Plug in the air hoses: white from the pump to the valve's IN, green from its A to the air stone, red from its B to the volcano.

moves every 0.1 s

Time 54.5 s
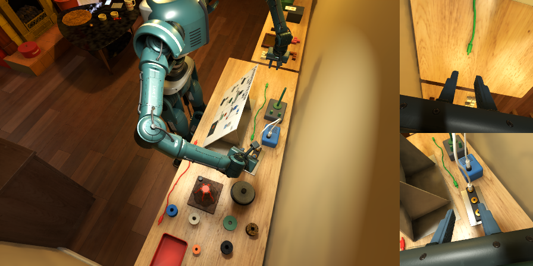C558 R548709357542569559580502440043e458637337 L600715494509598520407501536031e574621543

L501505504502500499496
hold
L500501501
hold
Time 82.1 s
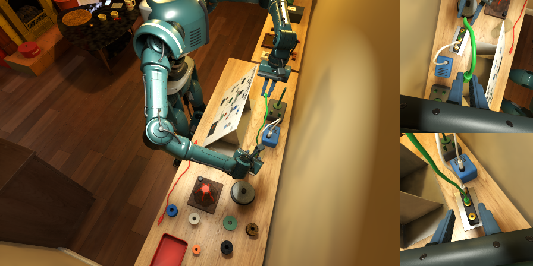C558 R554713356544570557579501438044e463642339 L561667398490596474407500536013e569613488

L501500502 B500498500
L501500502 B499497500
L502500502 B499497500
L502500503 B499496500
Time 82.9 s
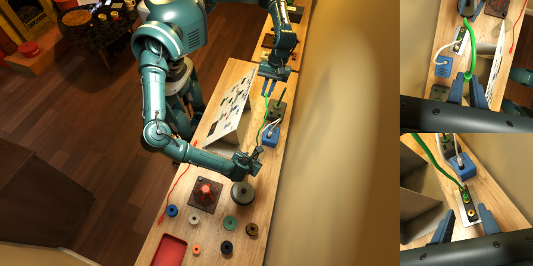C558 R552713353544570557579501438044e462642336 L562667398490596474407500536013e569613488

L504500506 B499493500
L504500507 B498493500
L505500508 B498492500
L505500508 B498491500
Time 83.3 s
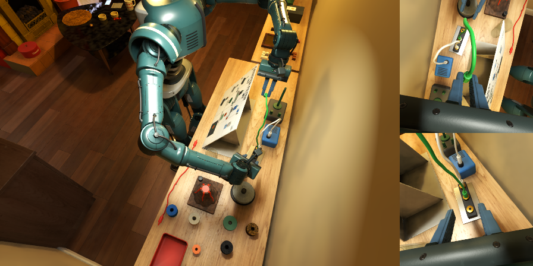C558 R551713351544570557579501438044e460642333 L562667399490596474407500536013e568613488

R500500500 L505500508 B498490500
L506500508 B498489501
L506500509 B498489501
L506500510 B498489500
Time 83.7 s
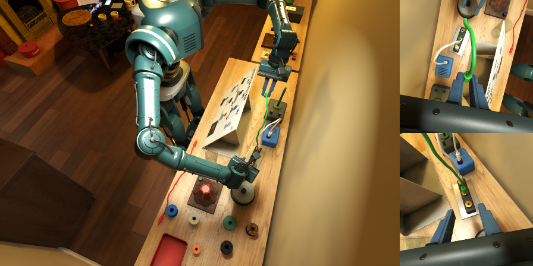C558 R549713347543570557579501438044e458642329 L562667398490596474407500536013e567614488

L506500511 B497488500
L507500511 B497487500
L507500511e502496511 B497487500
Re503497499 L507500512 B498487500
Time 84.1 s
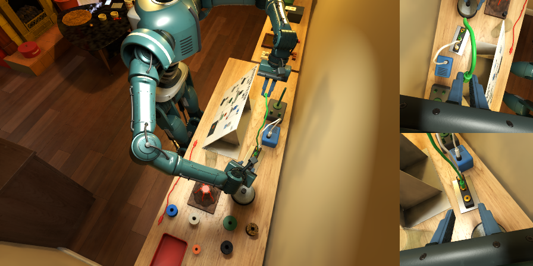C558 R545713343544569557579501438044e455642325 L562667398490596474407500536013e566614488

L508500513 B497486500
L508500512 B497486500
L508500512 B497485500
L508500513 B497485500
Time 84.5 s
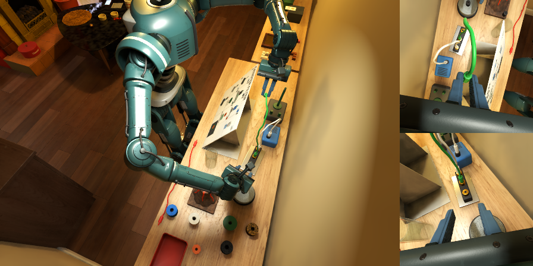C558 R542713337543569557579501439044e452641320 L562667399490596474407500536013e563613488

L509500514 B497485501
L508500514 B497484501
L509499514 B497484500
L509500514 B496483500
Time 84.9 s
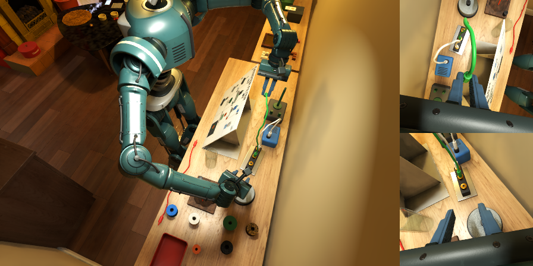C558 R539713332543570557579501439044e449641314 L562667399490596474407500535013e561614488

L509500514 B496483500
L509500515 B496483500
L509500515 B497483500
L510500515 B497483500
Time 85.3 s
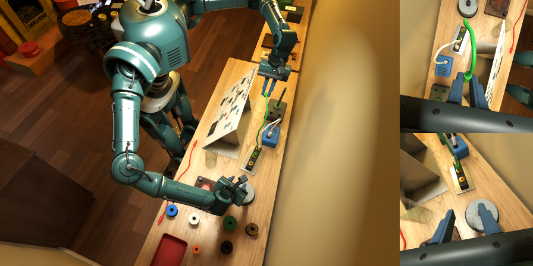C558 R535713326543570557579501439044e444641308 L562667399490596474407500536013e557615488

L510500515 B497483500
L509500515 B496483500
L509500516 B496482501
L510500516e499498513 B496482501
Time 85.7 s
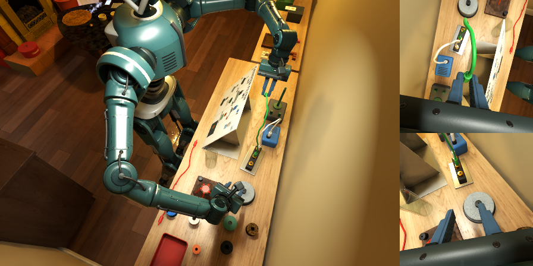C558 R531713320543570557579501439044e441641302 L562667399490596474406500535013e553615487

L510500515 B496482500
L510500515 B496482500
L509499515 B497482500
L510500516 B497482500
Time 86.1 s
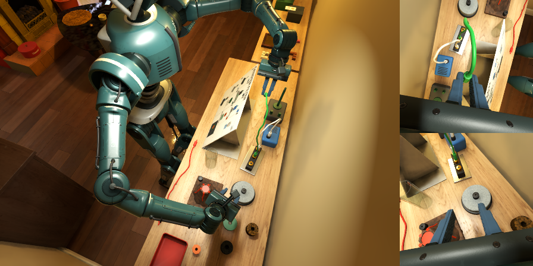C558 R527713314543570557579501439044e436641295 L562667399490596474406500535013e548615486

L510500515 B496482500
L510500515 B496482501
L509500515 B496483501
L509500516 B497483500
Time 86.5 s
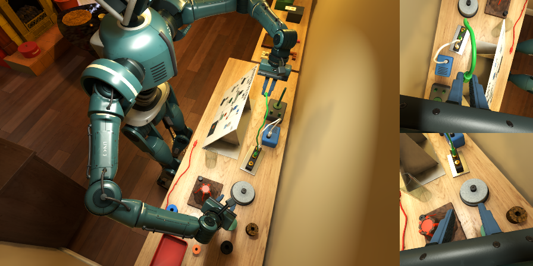C558 R523713307543569557579501439044e433641288 L562667399490596474406500535013e543616485

L509500515 B497483500
L509500515 B497483500
L509500514e498498509 B496483500
L509500515 B496483500
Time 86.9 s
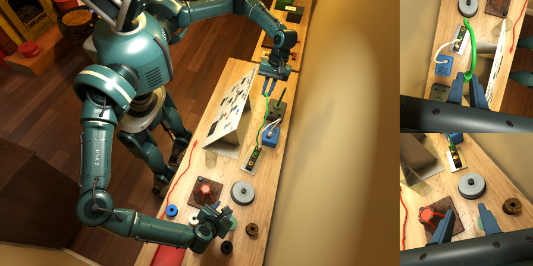C558 R519713301543570557579501439044e429641282 L562667399490596474406500535013e539616483

L509500514 B496484500
L509501514 B497484500
L509500513 B497485500
L508500513 B497485501
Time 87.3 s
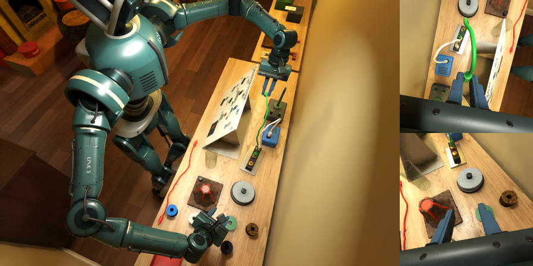C558 R515713295543570557579501439044e425641277 L562667399490596474406500535013e534617481

L508499513 B497485501
L508499513 B497485500
L508500512 B497486500
L507500512 B497487500
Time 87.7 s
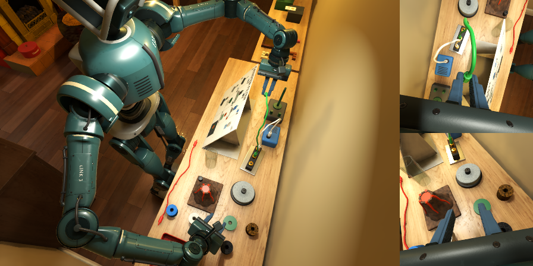C558 R512713290543570558579501439044e422641271 L562667399490596474406500535013e530617478

L507500512 B497487500
L507500511 B498487500
L507500510 B498488500
L506500509 B498489500
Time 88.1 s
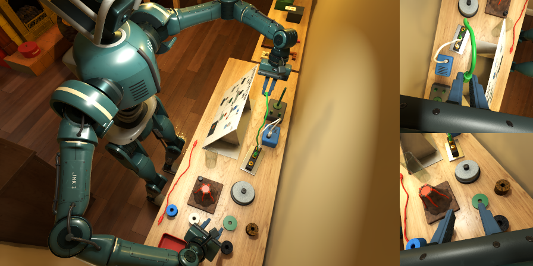C558 R509713285543569558579501439044e419641267 L562667400490596474406500535013e526618476

L506501510 B497489500
L505500509e498497504 B498489500
L505500508 B498490500
L505499507 B498491500
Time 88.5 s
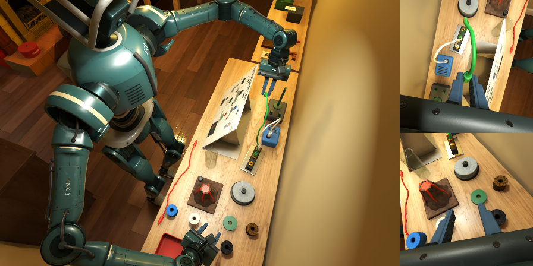C558 R507713282543569557579501439044e417641263 L562667399490596474406500535013e523617474

L505500508 B498492501
L504500508 B498492501
L504500507 B499493500
L504500505 B499493500
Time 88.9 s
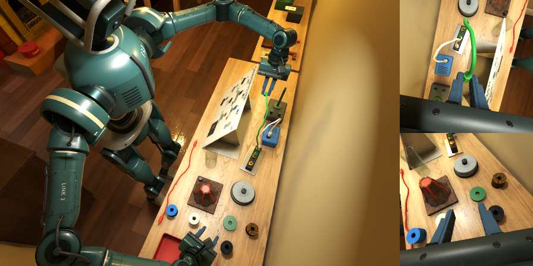C558 R505713278543570558579501439044e415641260 L562667400490596474406500535013e520617472

L504500504 B499494500
L503500504 B499495500
L502499504 B499496500
L502500504 B499496500
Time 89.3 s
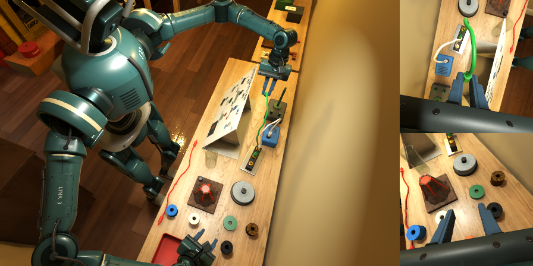C558 R504713276543570558579501439044e414641258 L562667400490596474406500535013e519618471

L502500503 B499496500
L501500502
B500498500
L501500502
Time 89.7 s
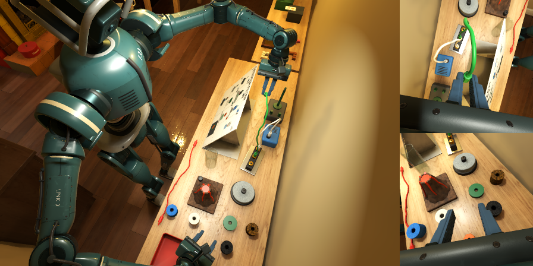C558 R503713275543570558579501439044e413641257 L562667400490596474406500535013e518618470

hold
hold
hold
hold
L499500499500499500500
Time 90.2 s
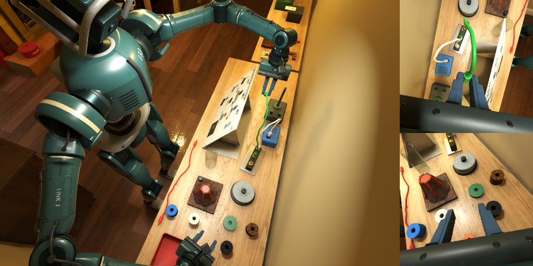C558 R503713275543570558579501439044e413641257 L562667400490596474406500535013e518618470

L498500499500498500500
L498499499499496500500
L497499497499495500500
L496499496499494500500
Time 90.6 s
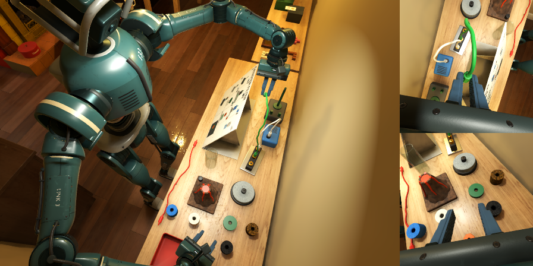C558 R503713275543570558579501439044e413641257 L561667399492596473405500530013e518618471

L495500495499493500500
L494499495499492500500
L493499494499491500500
L492499493499489500500
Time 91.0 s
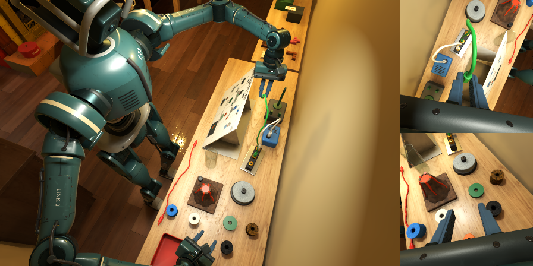C558 R503713275543570558579501439044e413641257 L558667396496595471401501517013e517618473

L491499491498488500500
L491499490498487500500
L491499488498486500500
L490500487498486501500
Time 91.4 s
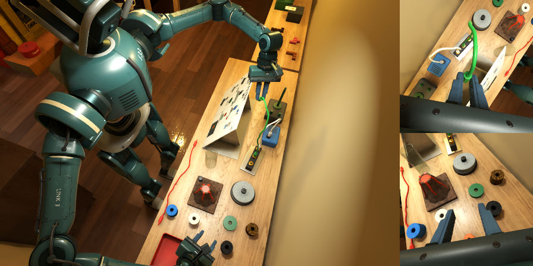C558 R503713275543570558579501439044e413641257 L555667392502595468400501497013e516618474

L489500487498486501500
L490499486498485500500e500495499
L490499485498485499500
L490500484498486500500
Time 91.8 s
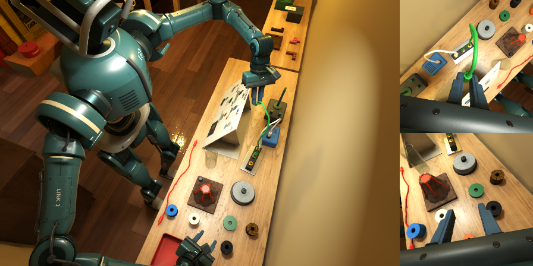C558 R503713275543570558579501439044e413641257 L551666387508594467402501478013e516616474

L490500483498486500500
L490500482497485499500
L489500480497485498500
L489500479497486498500
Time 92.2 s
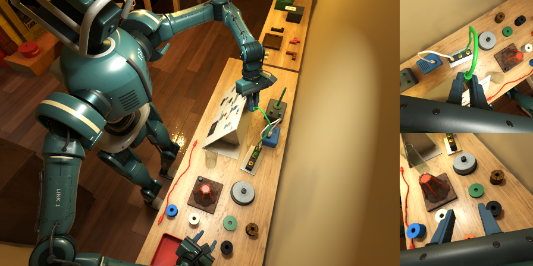C558 R503713275543570558579501439044e413641257 L546667378518592466410501456013e518615471

L489501478497486499500
L489501477497485499500
L489501477497485499500e507493479
L490500477497486498500
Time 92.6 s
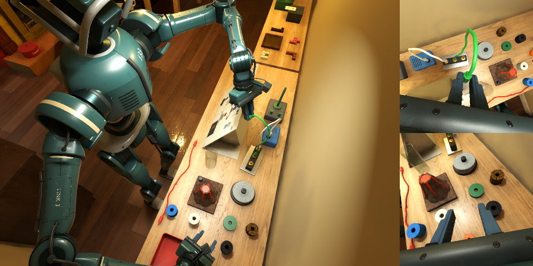C558 R503713275543570558579501439044e413641257 L542667368527591467422500438013e520614463

L491501477497487498500
L492503476497489498500
L494505475497491497500
L496507474497492496500
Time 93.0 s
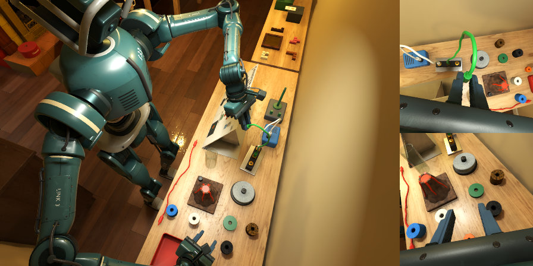C558 R503713275543570558579501439044e413641257 L539668358535588468432500427013e523613453

L497510472497493496500
L498513471497493497500
L499516471497493497500e502506467
L500518472497494496500
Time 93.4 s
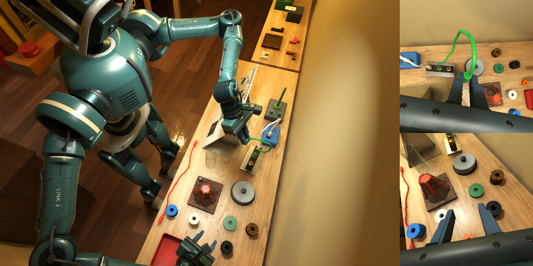C558 R503714275543570558579501439044e413641257 L538674346542585469440500420013e525616440

L502518474497494496500
L502519477497494496500
L503519480497494496500
L502519482497494496500
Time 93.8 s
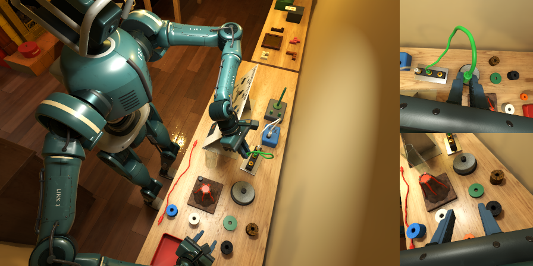C558 R503713275543570558579501439044e413641257 L539681337549582469447500415013e524621428

L502520484497496496500
L503521485498498496500
L503524487498499496500e496513485
L503526487498499496500
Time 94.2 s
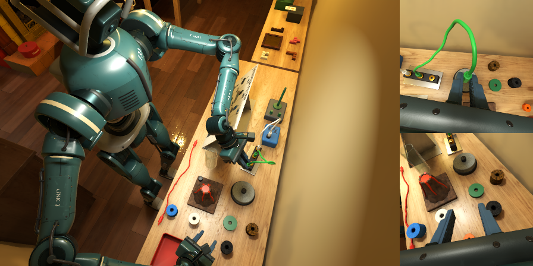C558 R503713275543570558579501439044e413641257 L541692330555577469451500413013e522627421

L503527487497499496500
L503528488498499496500
L503528489498499496500
L503529490498499496500
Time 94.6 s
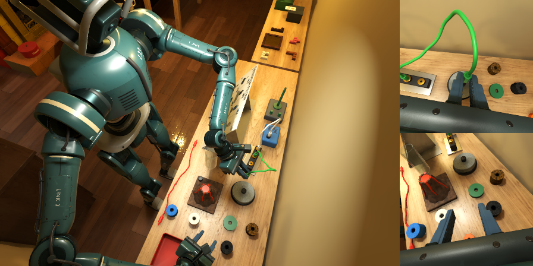C558 R503714275543570558579501439044e413641257 L542702326559574468452500412013e520636415

L503529492497499496500e492518489
L502529494497499497500
L502528496498499498500
L502527498
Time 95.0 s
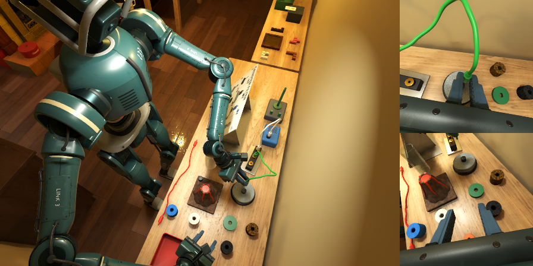C558 R503713275543570558579501439044e413641257 L543716323563570467454500411013e516644411

L501525498500500499500
L501523499
L500520500e495510495
L500518500
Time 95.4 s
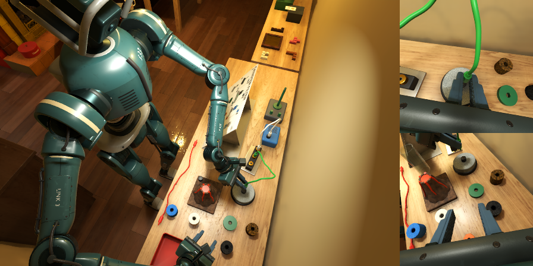C558 R503713275543570558579501439044e413641257 L544724322564569467454500411013e513650408

L501515500
L501513500
L500510500
L499508500
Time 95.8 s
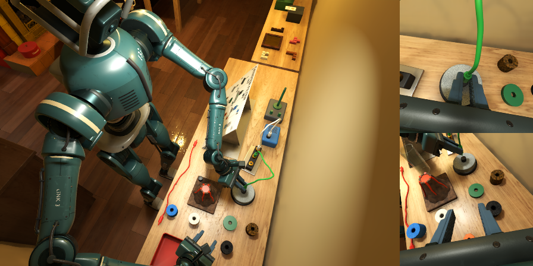C558 R503713275543570558579501439044e413641257 L544730322564569467454500411013e511653407

L500505500
L500504500
L500502500
hold
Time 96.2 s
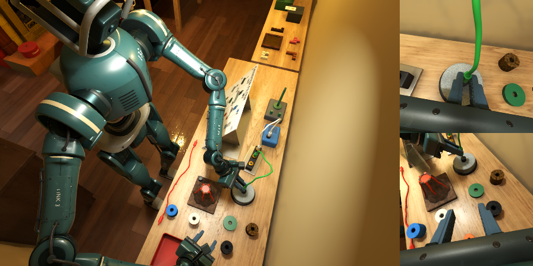C558 R503713275543570558579501439044e413641257 L544731322564569467454500411013e510655407

hold
hold
hold
hold
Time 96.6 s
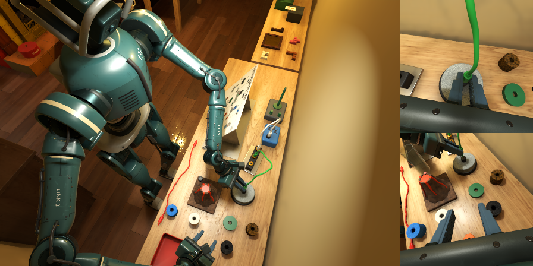C558 R503713275543570558579501439044e413641257 L544731322564569467454500411013e510654407

hold
L501500500
L502501500
L502503500
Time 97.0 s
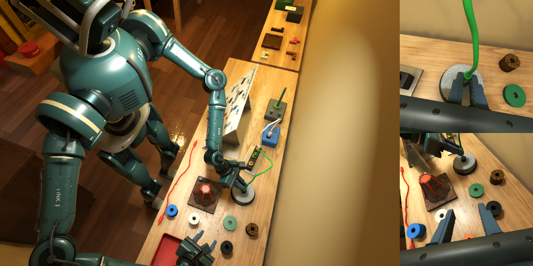C558 R503713275543570558579501439044e413641257 L544731322564569467454500411013e510655407

L501504500
L500503500
hold
hold
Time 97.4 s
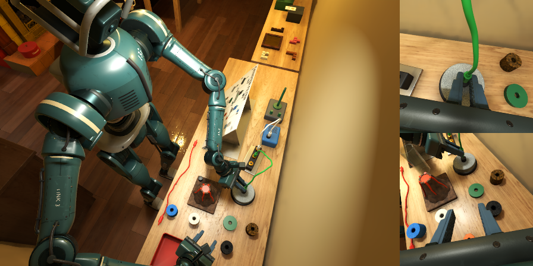C558 R503713275543570558579501439044e413641257 L544733322564569467454500411013e510655407

hold
hold
hold
L500500499
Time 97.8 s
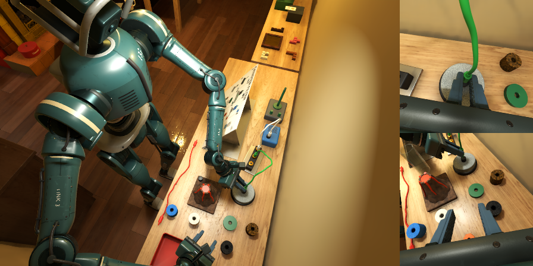C558 R503713275543570558579501439044e413641257 L544733322564569467454500411013e510655407

L501501499
L500503499
L500503500
L500503500
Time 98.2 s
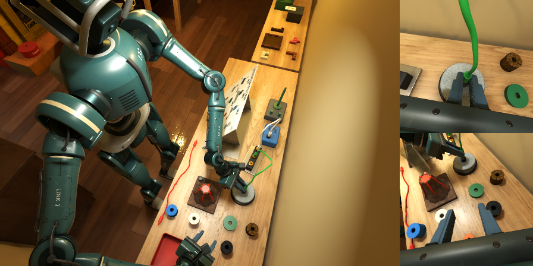C558 R503713275543570558579501439044e413641257 L544733322564569467454500411013e509656406

L501504500
L500504500
L500504500
L500504500
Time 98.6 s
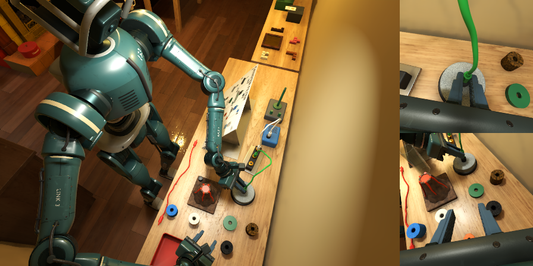C558 R503713275543570558579501439044e413641257 L544735322564569467454500411013e509657406

L500505500
L500505500
L501506500
hold
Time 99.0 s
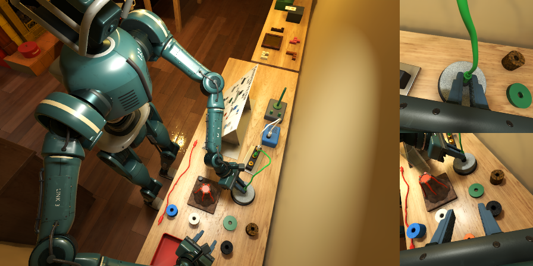C558 R503713275543570558579501439044e413641257 L544736322564569467454500411013e508657406

L500504500
hold
L501504500
hold
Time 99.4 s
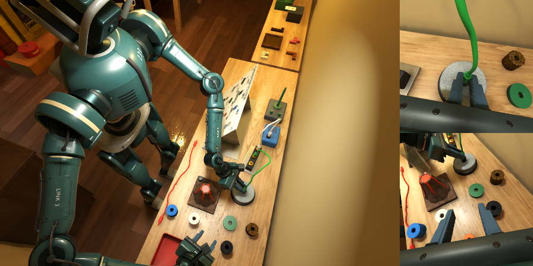C558 R503713275543570558579501439044e413641257 L544736322564569467454500411013e508658406

hold
hold
hold
hold
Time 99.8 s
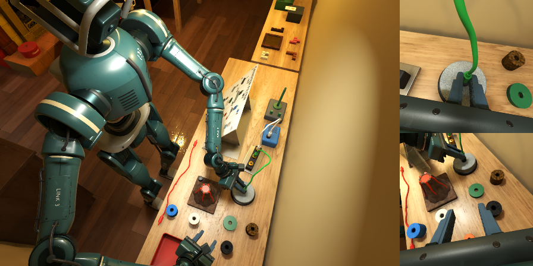C558 R503713275543570558579501439044e413641257 L544736322564569467454500411013e508658406

hold
hold
L501503500e500497498
L500501500
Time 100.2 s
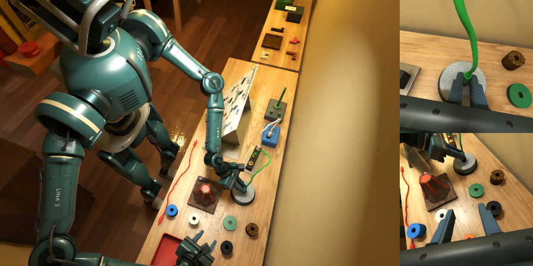C558 R503713275543570558579501439044e413641257 L544736322564569466454500411013e508657406

L500500500
L500499500
L501498500
hold
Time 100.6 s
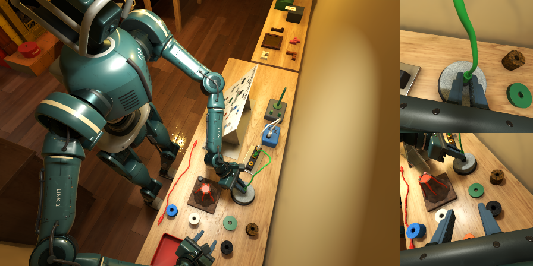C558 R503713275543570558579501439044e413641257 L544736322564570467454500411013e508657405

L501497500
hold
hold
hold
L500500500
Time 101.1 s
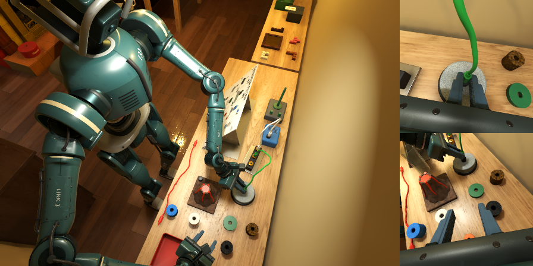C558 R503713275543570558579501439044e413641257 L544736322563570467454500411013e508656406

L500501500500500499514
L501501500500500500509
L501501500500500500500
hold
